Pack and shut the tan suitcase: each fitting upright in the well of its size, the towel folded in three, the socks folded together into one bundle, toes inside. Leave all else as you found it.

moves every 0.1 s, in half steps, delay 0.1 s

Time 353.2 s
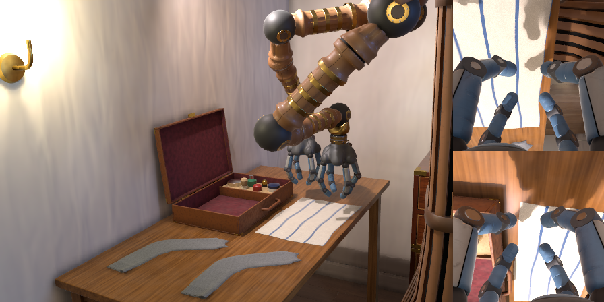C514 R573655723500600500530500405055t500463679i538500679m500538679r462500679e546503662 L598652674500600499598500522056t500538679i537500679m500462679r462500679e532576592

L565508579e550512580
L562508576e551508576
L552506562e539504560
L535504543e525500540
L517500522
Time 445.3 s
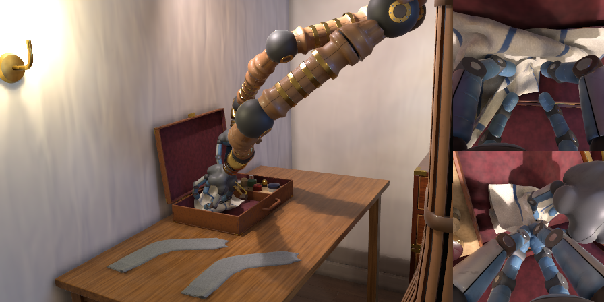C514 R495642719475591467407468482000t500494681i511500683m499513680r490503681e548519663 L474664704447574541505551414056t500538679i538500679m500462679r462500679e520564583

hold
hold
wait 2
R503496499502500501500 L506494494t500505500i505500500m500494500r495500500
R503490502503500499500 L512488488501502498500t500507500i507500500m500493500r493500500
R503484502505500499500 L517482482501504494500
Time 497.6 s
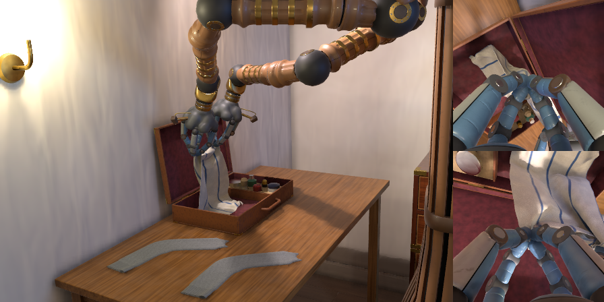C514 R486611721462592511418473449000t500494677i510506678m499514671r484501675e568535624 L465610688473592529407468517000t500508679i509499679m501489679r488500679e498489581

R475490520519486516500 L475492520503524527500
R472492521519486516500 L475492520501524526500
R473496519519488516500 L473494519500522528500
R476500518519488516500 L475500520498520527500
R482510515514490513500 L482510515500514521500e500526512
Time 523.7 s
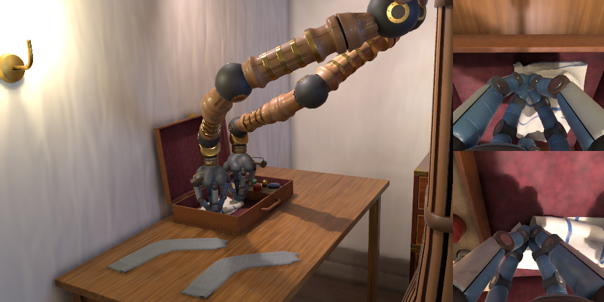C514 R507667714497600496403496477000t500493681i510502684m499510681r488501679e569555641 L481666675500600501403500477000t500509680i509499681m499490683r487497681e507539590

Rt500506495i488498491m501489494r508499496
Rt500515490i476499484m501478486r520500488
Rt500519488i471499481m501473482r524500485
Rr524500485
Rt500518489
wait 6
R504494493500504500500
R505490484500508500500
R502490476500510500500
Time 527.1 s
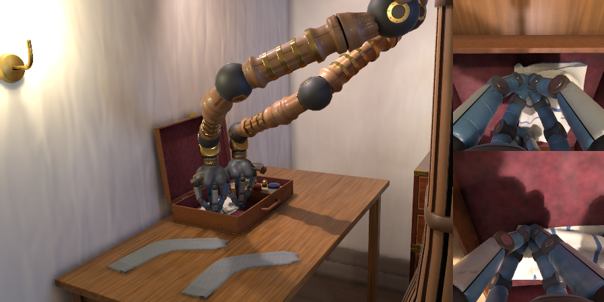C514 R507671708498600497402497483000t500494681i510503684m499510681r488501679e571556638 L481666675500600501403500477000t500509680i509499681m499490683r487497681e507539590

R511502518500496500500 L503498499
R513502517503496499500 L501498498497500501500
R512502516503496499500 L502500497
R512502516500496500500 L502500497497500501500
R510502515500496500500 L501500494496500502500
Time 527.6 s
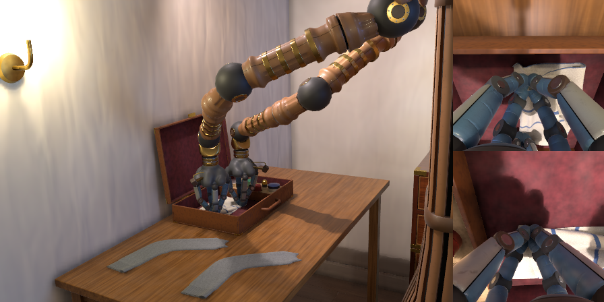C514 R509671712498600497402497479000t500494681i510503684m499510681r488501679e571557640 L481666674500600499403500477000t500509680i509499681m499490683r487497681e507539591

R508502514 L501500494
L503500495498500503500
L501500494496500502500
L500500496
L502500497497500501500
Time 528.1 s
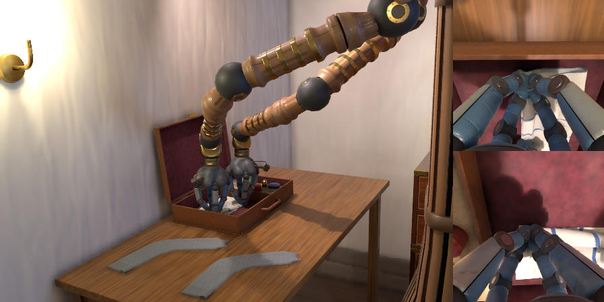C514 R510671714498600497403497477000t500494681i510503684m499510681r488501679e571557641 L481667673498600497403497477000t500509680i509499681m499490683r487497681e507538591

hold
hold
hold
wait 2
L505502503494500506500
L508506507488500509500t500487491i482501487m501521486r519503487
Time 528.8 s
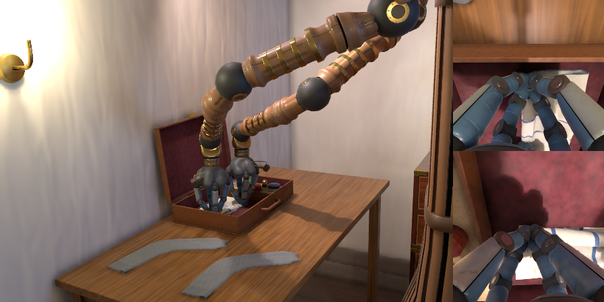C514 R510671714498600497403497477000t500494681i510503684m499510681r488501679e571557641 L480667672498600496403497477000t500509680i509499681m499490683r487497681e507538592

L508508509489500507500t500505499i500501495m501503493r503503494
L505506507492500507500t500506496i515501501m501488497r491503498
Lt500511499i513501499m501481500r489503499
R503500502 L503498499497500501500t500513500m500487500r488502501
R503490502 L501488498500500500500t500508501r494501501
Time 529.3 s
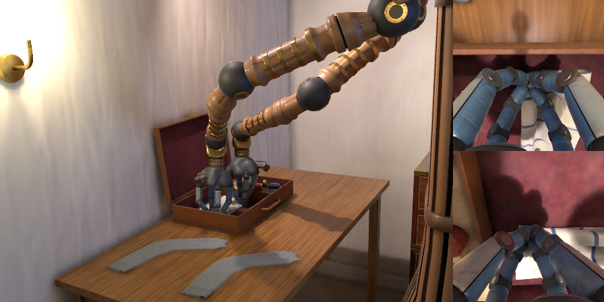C514 R510671714498600497403497477000t500494681i510503684m499510681r488501679e571557641 L481669673492599488403489478016t500516677i520500679m500481679r481500678e509538599

R503478502 L502476501503500499500m500500499r498500501
R504462500 L503464499504500498500r501500501
R503450499e498486487 L504456498505500496500t500498500i497500499m500504499r503500499
R502444501 L503448499505500496500t500495498i492500497m500508496r507500496
R505444503 L502444501506500497500t500500501i501500500m500499500r500499500
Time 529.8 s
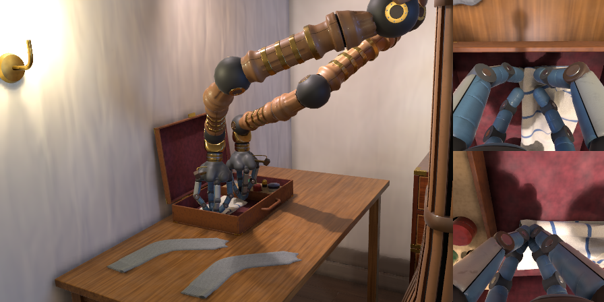C514 R510663714498600497403497477000t500494681i510502684m499510681r488501679e570554638 L481662673493599490403491478028t500524678i523500678m500477679r476500679e506534595

R507434511 L501434503508500493500
R511422518t500504496i491498493m501492496r506499498 L501424503509500492500t500502501m500496502r497500502
R512416519e484468495 L502420504511500493500i502500501
R512418519i489498492m501491495r507499496e487474499 L505422503511500493500
R510434515t500510493i483498489m501485491r513500492e486476504 L503436502508500493500
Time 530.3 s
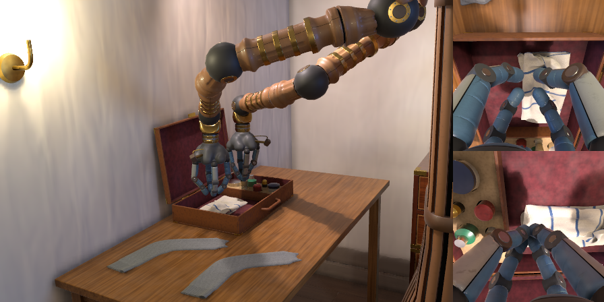C514 R511644717498600497403497477000t500491681i512502683m499510681r487500680e568546633 L481643674498600499403498477028t500524679i524500678m500476679r477500679e501523584

R507454511t500514491i478499486m501480488r518500489 L501456503505500496500
R505476507t500517489i473499482m501476484r523500486 L501478503
Rt500518489i471499481m501474483r524500485
Rt500518489
hold
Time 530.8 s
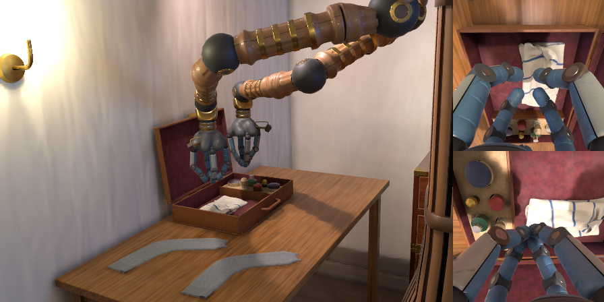C514 R513633719498600497403497477000t500492680i511501681m499509680r488500679e566541633 L481633674501600503403502477028t500524679i524500679m500476679r477500679e499518579

R501500498 L503500502t500497500i497500500m500502500r502500500
R492512498499500502500 L499510506t500495500i495500500m500504500r504500500
R478526499497500505500 L493524512502500501500t500495500i495500500m500505500r505500500
R463542499495500509500 L486542520502500504500t500495500i495500500m500505500r505500500
R453552498494498510500 L481554524501500505500t500495500i495500500m500505500r505500500
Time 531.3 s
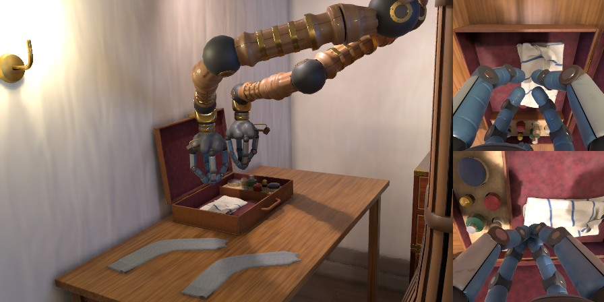C514 R510636719497600496403496477000t500492680i511501681m499508680r488500679e565542634 L480636675501600504403502477020t500519679i520500679m500480679r480500679e500520581

R449558496496498511500 L482558527502500508500t500495500i495500500m500505500r505500500
R449558496496500511500 L479558527502500508500t500495500i494500500m500505500r505500500
R450556494495500513500e493526547 L480558526503500506500t500495500i494500500m500505500r505500500
R450554494495500513500e495528548 L481556524503500506500t500495500i494500500m500506500r506500500
R461548496496500511500 L486546520503498506500t500494499i493500499m500506499r506500499
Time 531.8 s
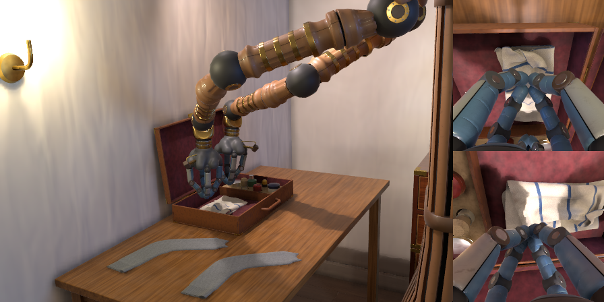C514 R495652718488599491404486477000t500492680i511501681m499508680r488500679e563547645 L474652682497600505403498477006t500512679i513500680m500486679r486500679e504531591

R476540498498500508500 L492536514501500505500t500495499m500507499r507500499
R489534498 L497530505t500494497i490500495m500508496r509500496
R498532499 L503530502501500503500t500488493i482500490m500517490r518500490
R503530499 L503528499t500482489i474500483m500525484r525500483
R504530500499500502500 L503528499t500481488i472500482m500526483r527500482
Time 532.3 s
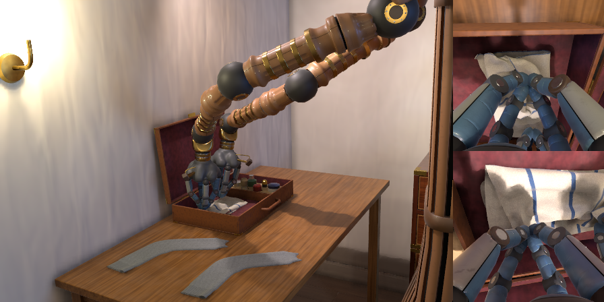C514 R488664717483598489405481477000t500492680i511501681m499508680r488500679e563551652 L471664686494600506403496477001t500510680i511500681m500489680r489500681e509539598

R502524501 L503522499t500482489
R502516501t500519489i471499482 L503514502
R503506499t500521490i468499484 L502506501
hold
Ri468499482
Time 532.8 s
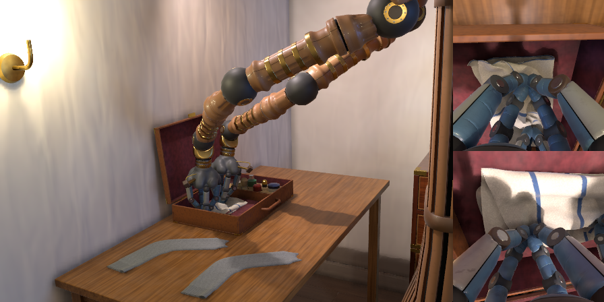C514 R488670717483598488405480477000t500493680i511501683m499509680r488500679e563554655 L471670686494600506403496477000t500509680i510499680m500490680r490499680e511543600

hold
Rt500520488 L503498499
R502500501 L503500499
R502502501 L503502499
R504500505503500499500 L500500500499500502500
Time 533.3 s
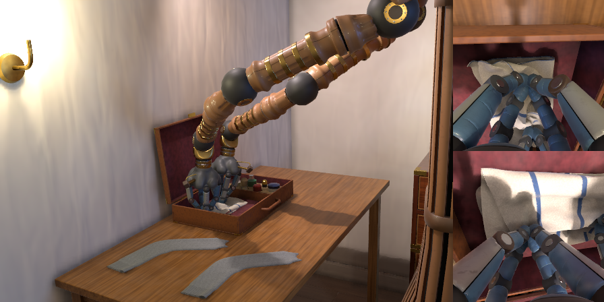C514 R488670717483598488405480477000t500493681i510502684m499509681r488501679e563554655 L471670686494600506403495477000t500509680i510499680m500490680r490499680e511543600

R505498507504500500500 L497498498497498505500
R506498510506500501500 L490498497496498507500
R505498515507502500500 L489498496495500509500
R507498516508502498500 L487498495494500510500
R509498517510502499500 L484498495494498510500
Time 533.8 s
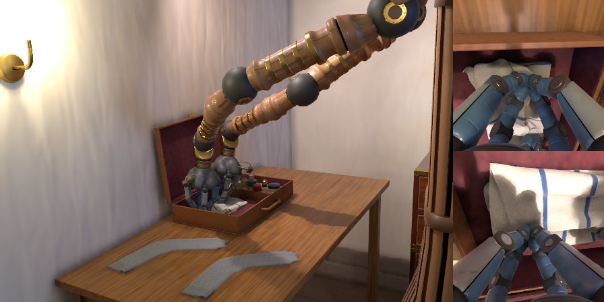C514 R488670720483598494404482477000t500493681i510502684m499509681r488501679e564555654 L468670685488599503403489477000t500509680i510499680m500490680r490499680e511542602

R506498517510502499500 L482498494492498509500
R506498517510500499500 L485498494491498511500r526501483
R507498516510500499500 L487498495494498510500
R505498515509502501500 L489496496495498509500
R506500510507502500500 L490498497496500507500
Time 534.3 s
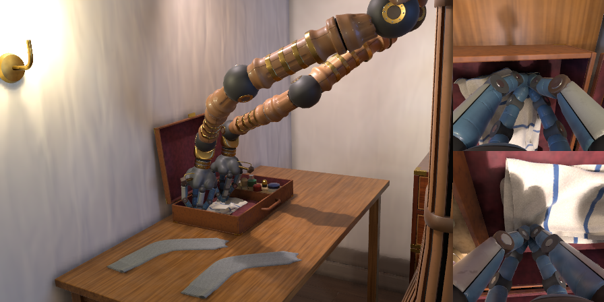C514 R490670725484599503404485476000t500494681i510502684m499510681r488501679e565556652 L463670683480598497405479476000t500509679i510499680m500490680r490499680e512541606

R506498506 L497498498497500505500
R505488503e501504505 L501488498
R506476501 L504476498502500501500
R508462498 L508464498504500498500
R508452493 L511456497505502496500
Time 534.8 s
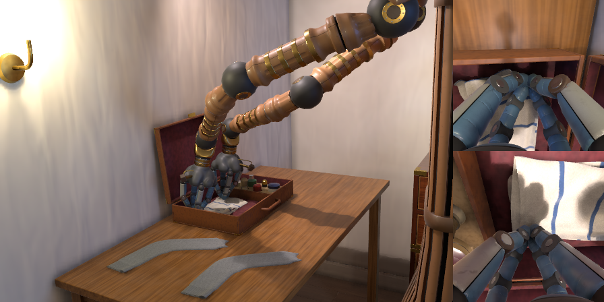C514 R491667726485599505404486477000t500494681i510502684m499509681r488501679e566557650 L462667682477597496406477476000t500509679i510499680m500490680r490499680e511539606

R513448489499500497500 L511450493505502496500
R522446485 L518450489505500496500
R534438473497500494500t500504496i490498492m501492495r506499497 L530442485503500490500
R543430465494500490500e502472462 L541434477503502483500
R547428463494500490500t500506495i488498491m501490494r509500495 L544430472502502480500
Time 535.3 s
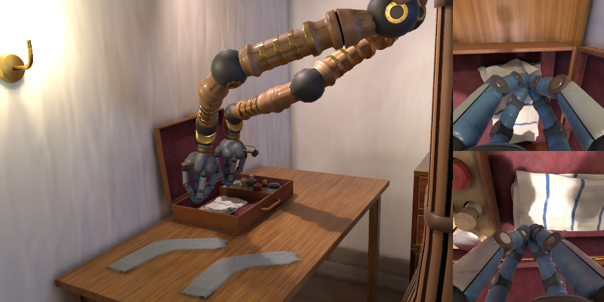C514 R497651721487599504403489477000t500492681i511502683m499510681r487500680e566550640 L467653680483599500404483476000t500509679i510499680m500490680r490499680e504529595

R547428463494500490500t500514491i477499485m501480488r519500489 L547430472501500482500
R547428463494500490500t500518489i472499481m501475484r524500485 L547430474503500483500
R544432463493500489500t500518489i471499481m501474483r525500484 L545434475503502483500
R538444471494500490500e500476479 L535444479500502484500
R527460481495500493500 L527460486500500488500
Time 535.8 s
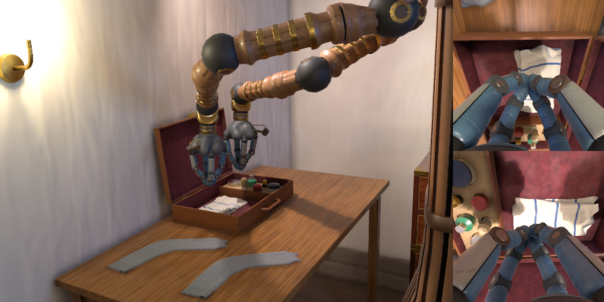C514 R509632710495600499403495477000t500493680i511501681m499509680r488500679e568540626 L480634672497600503403498477000t500509679i510499680m500490680r490499680e499518579

R515480490 L515480495500500493500
R504494500499500497500 L506494501
hold
hold
R504498500
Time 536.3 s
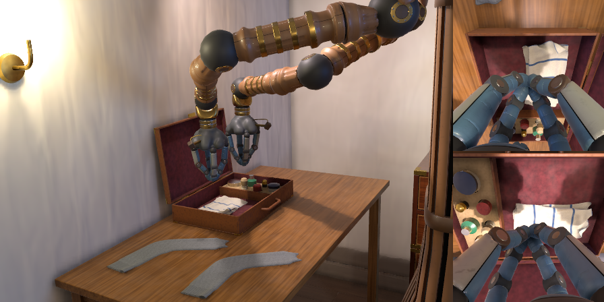C514 R511628708498600497403497477000t500493680i511501681m499509680r488500679e569537624 L482631671502600503403502477000t500509679i510499680m500490680r490499680e499516575

B501504500
B502511500
B503518500
B505526500
B507533500
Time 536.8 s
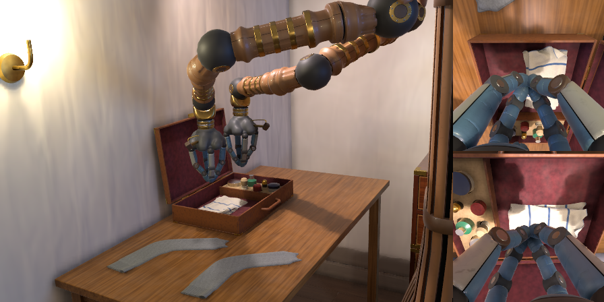C514 R509628704498600497403497477000t500493680i511501681m499509680r488500679e567537620 L479630666502600503403502477000t500509679i510499680m500490680r490499680e496516571

B508539500
B508544500
B509549500
B510552500
B511555501
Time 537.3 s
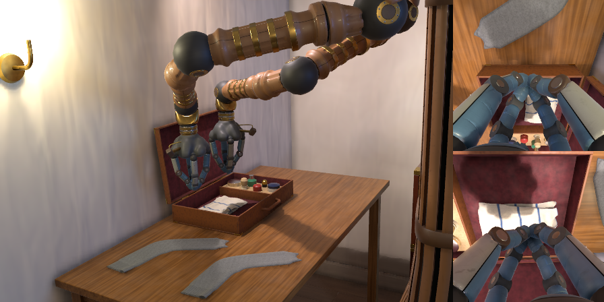C514 R495628683498600497403497477000t500493680i511501681m499509680r488500679e554537601 L465630646502600503403502477000t500509679i510499680m500490680r490499680e483516552

B511557501
B511558500
B511557500
B511556500
B511554501
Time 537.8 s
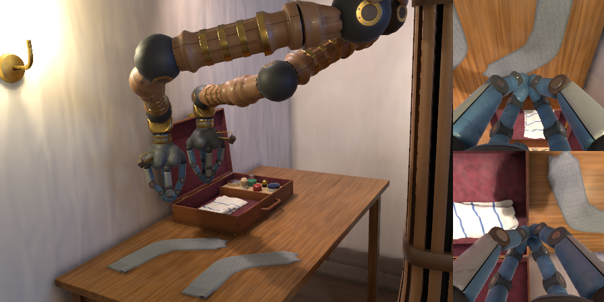C514 R476628656498600497403497477000t500493680i511501681m499509680r488500679e536537574 L446631618502600503403503477000t500509679i510499680m500490680r490499680e465516526

B510550501
B509546500
B508541500
B507535500
B506528500
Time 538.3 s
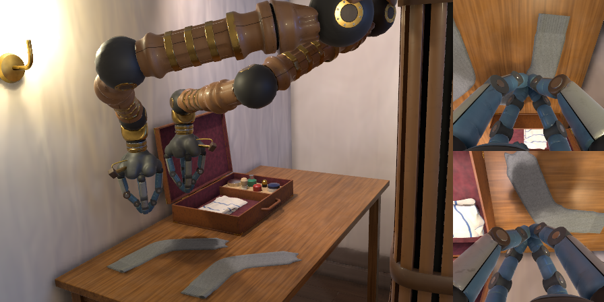C514 R461628634498600497403498477000t500493680i511501681m499509680r488500679e520537551 L431631596502600503403503477000t500509679i510499680m500490680r490499680e450516503

B504522500
B502515500
B501507500
hold
hold
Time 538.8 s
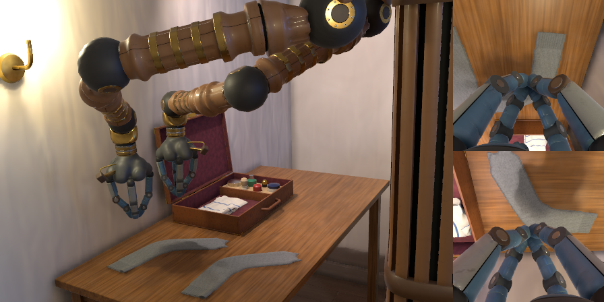C514 R456628626498600498403498477000t500493680i511501681m499509680r488500679e514537542 L427630589502600503403503477000t500509679i510499680m500490680r490499680e444516494

hold
hold
hold
R503498499e492492507 L503498499
Re482468508
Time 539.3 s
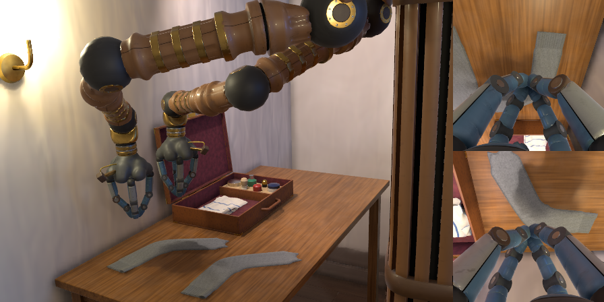C514 R456628627498600497403497477000t500493680i511501681m499509680r488500679e514537542 L427631589502600503403503477000t500509679i510499680m500490680r490499680e444516494

Re471440511
Re467428513
Re470432515
Re473434519
Re472432525
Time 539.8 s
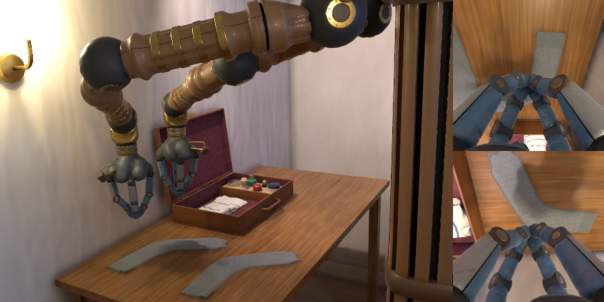C514 R456628627498600497403497477000t500493680i511501681m499509680r488500679e508522544 L427630589502600503403503477000t500509679i510499680m500490680r490499680e444516494

Re471432530
Re475434532
Re476438537
Re476440541
Re479446544 Le502506504
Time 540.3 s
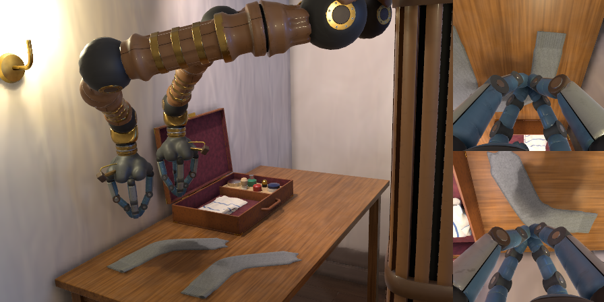C514 R456628627498600497403497477000t500493680i511501681m499509680r488500679e501502551 L427630589502600503403503477000t500509679i510499680m500490680r490499680e444516494

Re481446549
Re482450550
Re485456549
Re487458550
Re489462551
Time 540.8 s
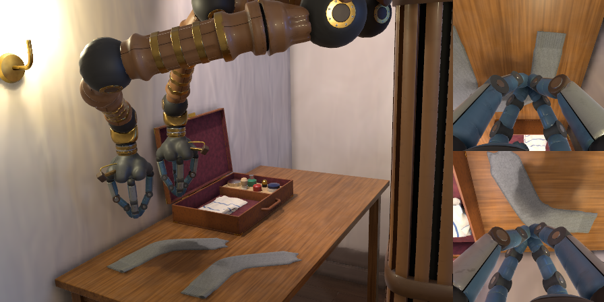C514 R456628627498600497403497477000t500493680i511501681m499509680r488500679e497486563 L427630589502600503403503477000t500509679i510499680m500490680r490499680e444516494

Re489466554
Re491468555
Re492476553
hold
hold
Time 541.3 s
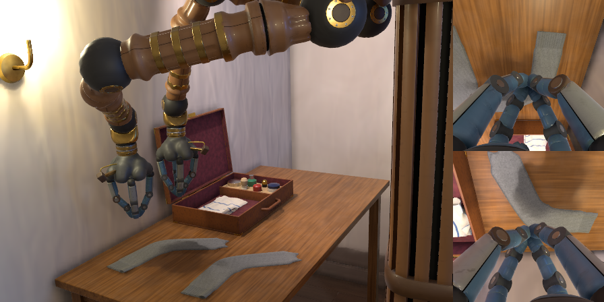C514 R456628627498600497403497477000t500493680i511501681m499509680r488500679e495474577 L427631589502600503403503477000t500509679i510499680m500490680r490499680e444516494

hold
R519514499500502500500t500517489i472499482m501475484r523500485e496524495 L490512501500502500500i474501483m500525484r525501484
R539532500501506498500t500507494i484499488m501487490r513500491e496542479 L476528502499506502500t500493494i485501489m500514490r514501489
R562552501501508498500t500489499i509499498m501512500r493500497e498566460 L463544504497508501500t500511498i511501499m500492496r489501499
R576564500503510499500t500475501i521499499m501523501r480500499e502588445 L452556507498510503500t500521500i522500501m500474502r478500501
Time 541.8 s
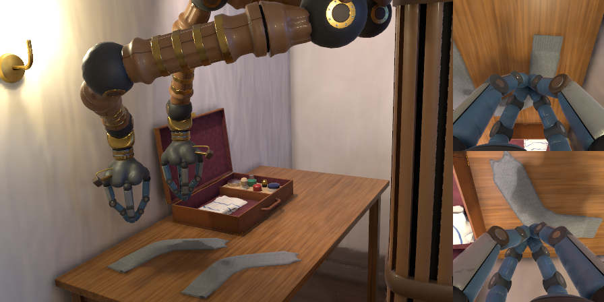C514 R462633627499600498402498480000t500491679i512501681m499509679r488499679e494477575 L423635589502600502402502480001t500510679i511500680m500490679r489500679e444519495

R582570502503510499500t500477501i523499501m501523502r479501501e508600438 L448562507498510503500i523500501m500479500r477500501
R581566501503510499500t500484500i517500500m500518500 L447558504498510503500t500516501i516500500m500483501r484500500
R566554502503508499500r492500501 L460546502498508503500t500508500
R545536503500506500500e523592444 L473532503500506504500
R525518501500504500500e526584439 L486516504
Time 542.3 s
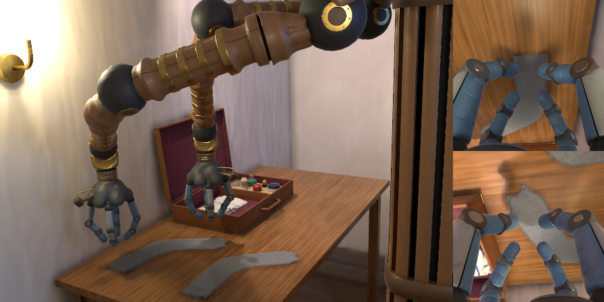C514 R481650627500600500401500489049t500466679i534500679m500534679r466500679e495496564 L409650591501600500401501488049t500534679i534500679m500466678r466500679e448530506

R511506497 L498502499
R504500500
hold
hold
hold
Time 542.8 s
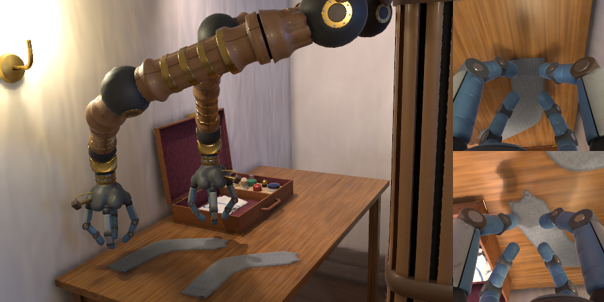C514 R483652627500600500401500490050t500465679i535500679m500535679r465500679e499506556 L408652591500600500401500489050t500535679i534500679m500465678r465500679e449531508

hold
L503496502
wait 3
R502516501e507534492 L502514501
R504536500e515568486 L502534501
R504558500e523594484 L504556500498500499500
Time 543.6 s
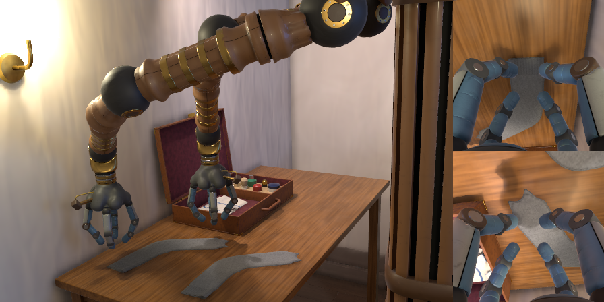C514 R483653627500600500401500490050t500465679i535500679m500535679r465500679e500509554 L408653591500600501401500489050t500535679i534500679m500465678r465500679e449532508

R504570500e531604483 L504568500497502501500
R504566500e532596489 L503564502
R504552500e521566500 L502550501
R503536502e507538511 L503536499
R503524499 L504524500
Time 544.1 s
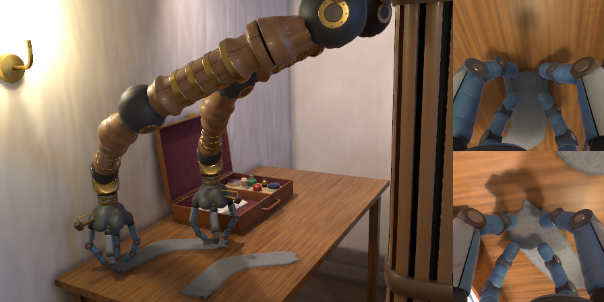C514 R483670627501600500401501490050t500465679i535500679m500535679r465500679e507532550 L408670591501600499400501490050t500535679i534500679m500465678r465500679e456543517

R503512499 L503508499
hold
R502502501500500500500 L503500499m500500501
Rr500500501
Rm500500501
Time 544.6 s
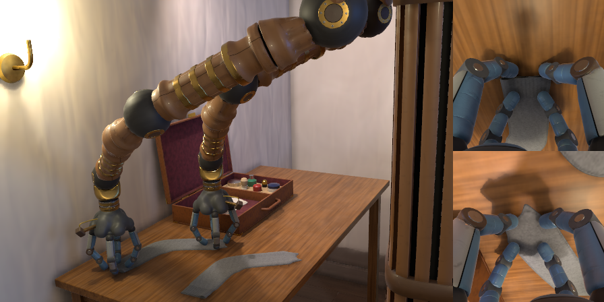C514 R483673627500600500401500490050t500465679i535500679m500535678r465500678e508534551 L408673591500600499400500490050t500535679i534500679m500466678r466500678e457546518

Rt500503500i497500500m500498501r502500501 Lt500497500i497500500m500502501r502500501
R500500500t500505500i495500500m500496500r505500500 L504500500t500495500i495500500m500505500r504500500
R497502501t500505500i495500500m500495500 L505500503t500495500i495500500m500505500r505500500
R496502502t500505500i495500500m500495500r505500500 L507500504t500495500i494500500m500506500r505500500
R496500502t500505500i495500500m500495500r504501500 L507500504t500495500i494500500m500505500r505500500
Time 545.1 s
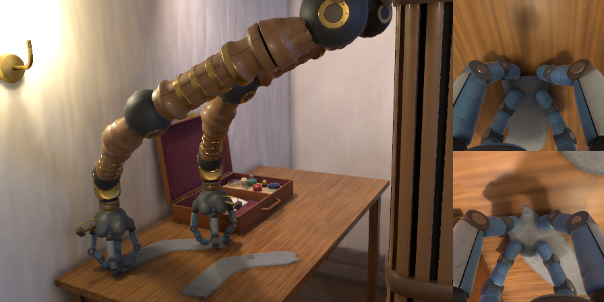C514 R483673627500600500401500490041t500470679i530500679m500531679r470499678e507534551 L408673592500600500400500490040t500530679i530500679m500471679r470500679e457546519

R496502502t500505500i495500500m500495500r504501500 L507500504t500495500i494500500m500505500r505500500
R497502501t500505500i495500500m500495500r504501500 L507500504t500495500i494500500m500505500r505499500
R497500501t500505500i495500500m500496500r504500500 L509500505t500495499i494500499m499505500r505499500
R496500502t500505500i495500500m500495500r504500500 L508500507t500494499i494500499m499504500r504499500
R496502502t500505500i495500500m500495500r504500500 L506500506t500495500i494500500m499504501r504500501
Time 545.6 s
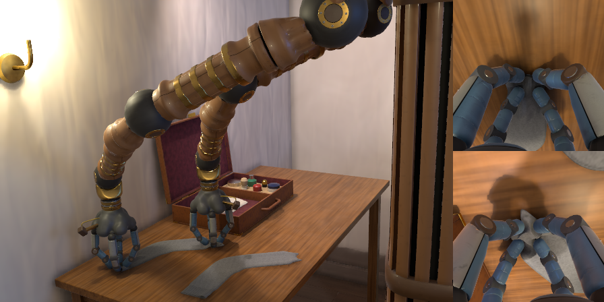C514 R481673627500600500401500490025t500479679i523500679m500523679r477500678e507534552 L409673593500600499400500490023t500522679i521500679m501479678r478500678e457546519

R497502501t500505500i495500500m500495500r504500500 L507500504t500496500i495500500m500504500r504500500
R497500501t500505500i495500500m500495500r504500500 L509500505t500496500i495500500m500504500r504500500
R496502500t500505500i495500500m500495500r504500500 L509500505t500495500i494500500m499505500r505499500
R495502501t500505500i494500500m500495500r505500500 L507500504r504499500
Rt500506500i494501500m500495500r505500500 L507500504t500495500i494500499m499504500r504499500
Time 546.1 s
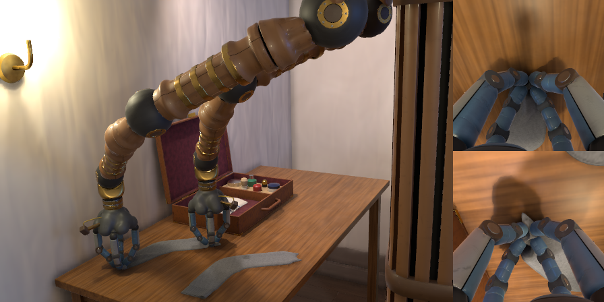C514 R479673627500600500401500490011t500486679i516499679m500516679r482500679e507534553 L410673594500600499400500490010t500514679i514500680m501485679r484500679e458546520

R499502502t500507499i493501499m500495500r506500500 Lt500494500i493500499m499505500r505500500
Rt500502498i498500498m500494499r507500499 Lt500493499i492500499m500506500r505500500
Rt500501498i498500498m500492499r503500499 Lt500498498i497500498m500501499r507500499
Rt500505498i495500498m500496498r504500498 L506502501r508500498
R504494498t500513494i483501492m499486492r514500492 L506492501t500490495i486500493m500511494r510500494
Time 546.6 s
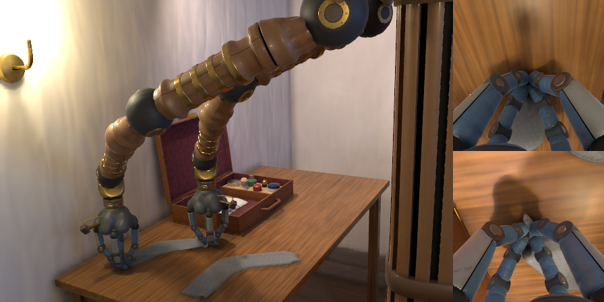C514 R479673627500600500401500490007t500486680i516499680m501512681r484499680e506534553 L410673594500600499400500490009t500514681i513500682m501486680r487500681e458545520

R505480496t500520489i473501484m500477484r525501485 L505478499t500482491i475500486m499522488r519500487
R503462495t500524484i466500477m500469477r532500478 L506460497t500475486i466500478m499532480r529500479
R503450495t500524485 L509446496t500475485i465500476m500534478r531500478
R504444493 L510444494
R506448494m500470478e499470486 L507446495t500476485i466500476m500533477
